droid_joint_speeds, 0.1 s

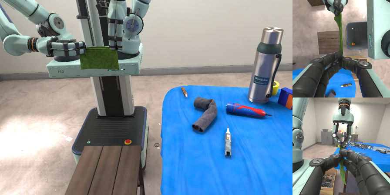R joints 15 26 16 141 61 69 -93, 390 42 995, -1 100 -9, 100 1 0, 0, tips 0 -4 176, 15 3 177, -15 5 178. L joints -81 -8 -64 125 -40 75 6, 389 197 994, -1 -17 -99, -100 0 1, 0, tips 0 2 175, 15 -6 178, -15 2 175. Torso joints 405. Camera 1281 390 1277, -85 -8 -52, -6 100 -7

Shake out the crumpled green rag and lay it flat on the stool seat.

[-0.02, -0.22, 0.02, -0.12, -0.15, 0.13, 0.36, 1.00, 0.000, 0.000, 0.000, 0.000, 0.000, 0.000, 0.000, 0.000, 0.000, -0.01, 0.10, 0.08, -0.29, 0.01, 0.34, -0.17, 1.00, 0.000, 0.000, 0.000, 0.000, 0.000, 0.000, 0.000, 0.000, 0.000, -0.005]
